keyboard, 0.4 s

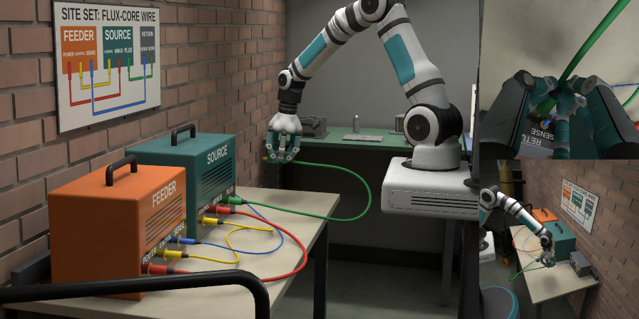R 134 414 2097, -11 99 3, -67 -6 -74, 8, tips 0 -16 146, 13 0 144, 3 4 140, -3 14 145, -16 -14 142. Base. Camera 1359, 0 20 98, 100 -1 0

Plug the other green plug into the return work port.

> a62 f53 w52 z15
